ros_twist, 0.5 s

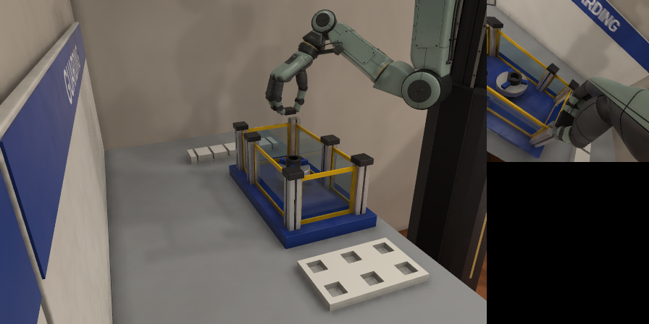R 353 -200 204, 1 -1 -100, 99 11 0, 31, tips 19 31 149, 27 81 150, 6 81 150, -16 76 145. Base. Camera 742 873 532, -20 -89 -41, -97 23 -4

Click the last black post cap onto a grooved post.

twist: {linear: {x: -0.027, y: 0.009, z: -0.015}, angular: {x: 0.00, y: 0.00, z: -0.02}}
gripper: {position: 0.017}
thumb: {thumb_x: 0.000, thumb_y: 0.000, thumb_z: 0.000}
index: {index_x: 0.000, index_y: 0.000, index_z: 0.000}
middle: {middle_x: 0.000, middle_y: 0.000, middle_z: 0.000}
ring: {ring_x: 0.000, ring_y: 0.000, ring_z: 0.000}
cmd_vel: {linear: {x: 0.000, y: 0.000}, angular: {z: 0.000}}
